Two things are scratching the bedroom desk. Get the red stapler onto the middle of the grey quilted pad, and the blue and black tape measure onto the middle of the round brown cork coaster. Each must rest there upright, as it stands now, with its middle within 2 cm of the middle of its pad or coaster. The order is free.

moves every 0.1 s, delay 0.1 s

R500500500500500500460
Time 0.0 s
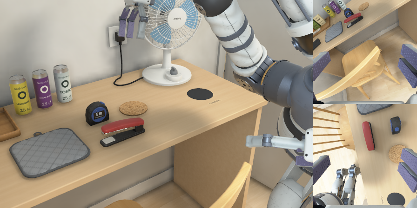C529 R480573484486594468462524589120e530538453 L551591378451550571586543529120e642577318

R496507501501500501500
R490519503502501503500
R482533505504501506500
R476543507506501509500
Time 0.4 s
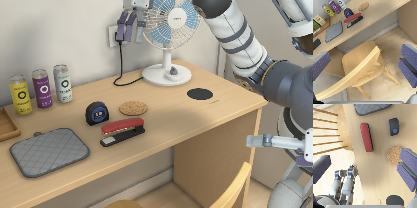C529 R478577485484594469462522590110e529539452 L551591378451550571586543529120e642577318

R473548509507499511500e485520484
R473551511507497512500e478528484
R475552515506496514500e478527490
R478552517503495515500e481519500
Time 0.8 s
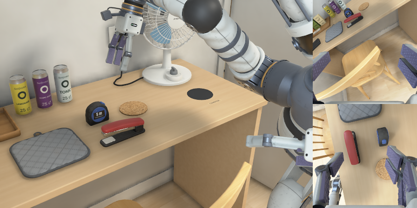C529 R468595488471593476457510590080e523546447 L551591378451551571586542529120e642577318

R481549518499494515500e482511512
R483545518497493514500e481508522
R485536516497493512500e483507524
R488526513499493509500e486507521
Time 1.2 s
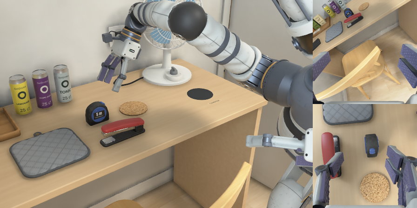C529 R460614495457586471448503585080e516552451 L551591378451550571586542529120e642577318

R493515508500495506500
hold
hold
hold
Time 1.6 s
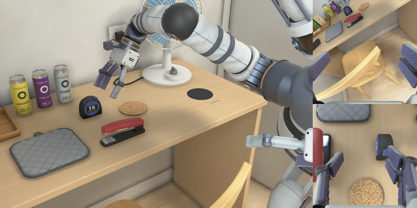C529 R458619498453582468443500582080e512554457 L551591378451550571586543529120e642577318

R493500509
R485501518
R476509522
R471518518499500500500
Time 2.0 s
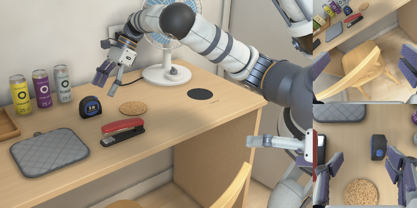C529 R454619502453582468443500582080e510554460 L551591378451550571586543529120e642577318

R470529506e483524515
R473535495e485525505
R479534489e489522497
R484527489e493515497
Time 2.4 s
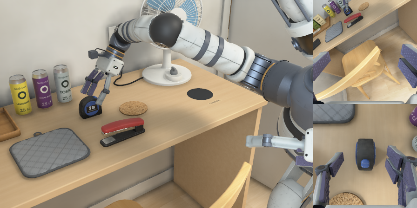C529 R444630503454582467443501582080e504562467 L551591378451550571586543529120e642577318

R490518493e496510497
R494510496500500501460e497507498
R497505498501500500460e499503498
R499503499500500500460e500501499
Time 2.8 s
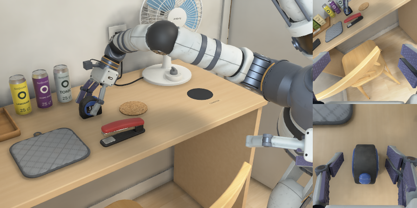C529 R440637501454582467443501582080e502567467 L551591378451550571586543529120e642577318

hold
hold
R500500500500500500460
R500500500500500500460
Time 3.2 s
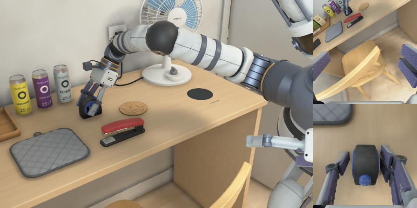C529 R440637500453582467443501582046e502567466 L551591378451550571586542529120e642577318

R500500500500500500460
hold
hold
hold
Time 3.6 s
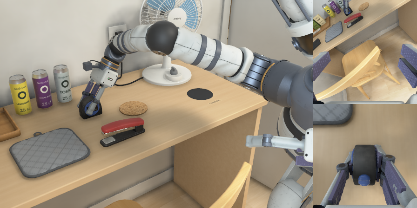C529 R440637501453582467443500582032e502567466 L551591378451550571586542529120e642577318

R501488500
R504477501
R511471503
R517474505
R514484504e505492496
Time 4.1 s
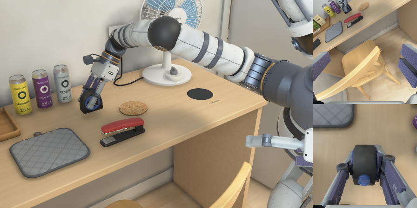C529 R441631501453582467443500582032e504563466 L551591378451550571586542529120e642577318

Re501499498
hold
hold
hold
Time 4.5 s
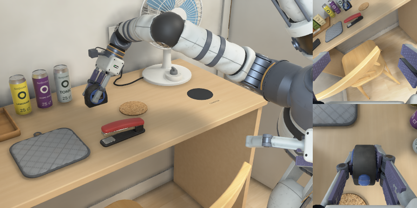C529 R445627502454582467443501582032e505561465 L551591378451551571586542529120e642577318

R512496504
R524493507
R537492511
R543495512e507488499
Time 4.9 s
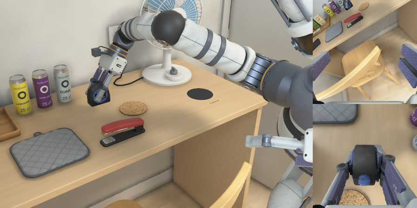C529 R449626503453582467443500582032e506559465 L551591378451551571586542529120e642577318

R546500513e501498498
R545503513e498503499
R539507511e498503503
R531509509e499500506
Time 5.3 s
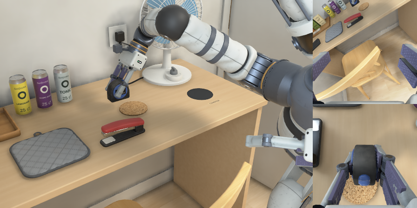C529 R465625508452582468443500582032e508557464 L551591378451550571586542529120e642577318

R519507505
hold
hold
hold
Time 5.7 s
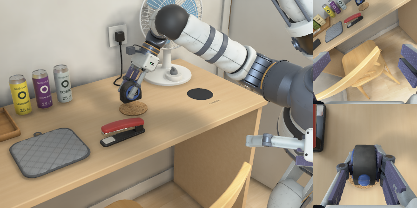C529 R474628511453582467443501582032e507557467 L551591378451550571586543529120e642577318

R504508501
R507517502
R507520502
R503516501501500500500
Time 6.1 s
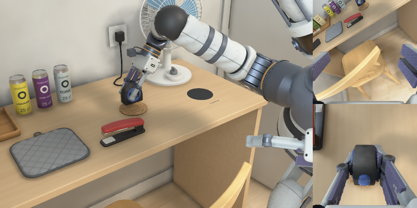C529 R475631511453582467443500582032e507557468 L551591378451550571586542529120e642577318

R501510501
R500507500500500500540
R500503500500500500540
R500501500500500500540
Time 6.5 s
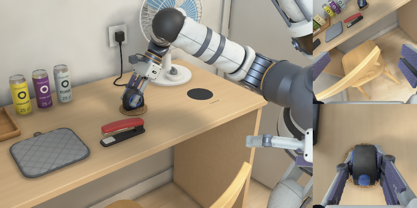C529 R475636511453582468443500582032e505559469 L551591378451550571586542529120e642577318

R500501500500500500540
R500501500500500500540
R500500500500500500533
hold
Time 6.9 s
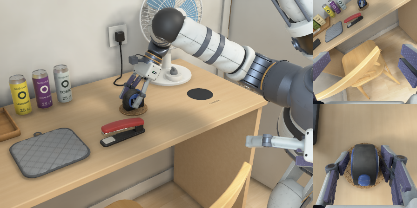C529 R475636511453582467443500582059e505559469 L551591378451550571586542529120e642577318

hold
hold
hold
hold
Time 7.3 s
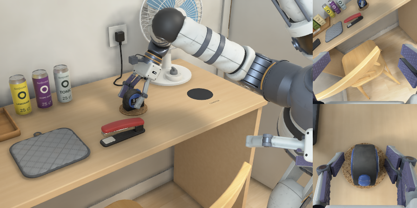C529 R475636511453582467443500582080e505559469 L551591378451550571586542529120e642577318

hold
R505491503e501498499
R510481506e503494500
R515470509e507488501
R516465506501500500500e511484497
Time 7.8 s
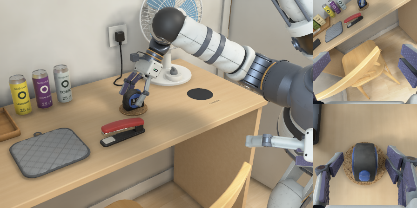C529 R477633512453582468443500582080e506558469 L551591378451550571586542529120e642577318

R509465492504500498500e513487476
R499469475507500496500e515494454
R496479458504502498500e517499445
R500490449499503501500e521500447
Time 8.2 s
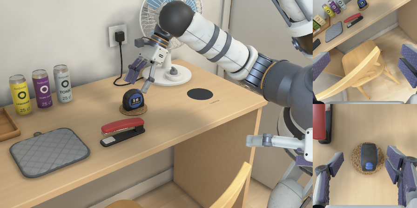C529 R481620510454584472443497582080e510554461 L551591378451551571586542529120e642577318

R502498445497502503500e524502449
R501502445498499501500e525507452
R499502448499497499500e524510457
R499501453498496497500e523509464
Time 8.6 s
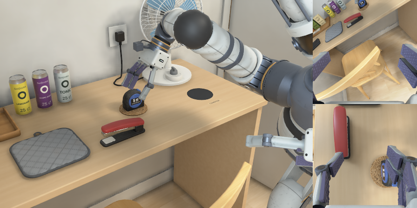C529 R481618490452584473446496584080e519555441 L551591378451551571586542529120e642577318

R499500463e519507475
R499500472498497498500e514505483
R499501484498498499500
hold
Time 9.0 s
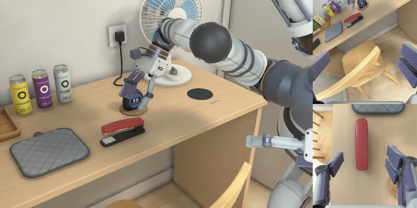C529 R480618475455584470443499582080e527558429 L551591378451551571586542529120e642577318

hold
hold
R495509497
R490519493
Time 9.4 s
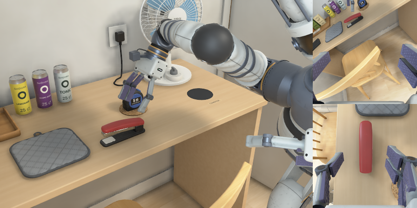C529 R480618474456584469442500581080e528558429 L551591378451550571586542529120e642577318

R483532488500499500500
R481536486e489525494
R482535487
R486528490
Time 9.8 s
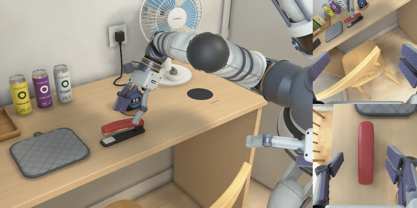C529 R475628470457584468441500581080e525564427 L551591378451551571586542529120e642577318

R491518494
R495510497
R497504498
hold
